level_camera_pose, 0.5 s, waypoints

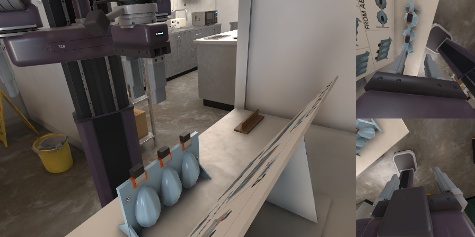R -345 103 349, 0 100 0, -88 0 -47, 94. L -69 139 404, 0 100 0, -77 0 64, 49. Base. Camera 388, -3 44 90, 100 7 0
R414526337500600500412500453094 L483535351500600500423500564049 B500500500

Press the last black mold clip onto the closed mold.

L481533350500600500423500564053 B500500499
